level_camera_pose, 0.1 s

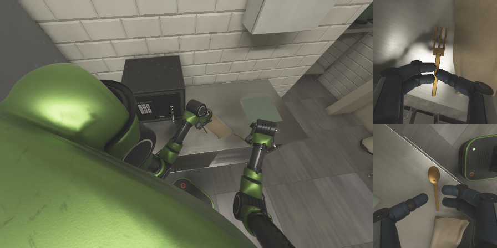R 396 718 325, -1 100 -1, -64 -2 -77, 22, tips 0 -20 130, 12 19 131, -12 19 130. L 103 713 408, -4 100 -2, 90 4 43, 0, tips 0 10 128, 12 -7 130, -12 -7 130. Camera 1670, 0 86 51, 100 0 0
R599679331499600499436498423022t500500500i500500500m500500500 L526678352496600498590504543000t500500500i500500500m500500500

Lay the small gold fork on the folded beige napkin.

L538680358498600499584502553000t500497498i500502499m500501499
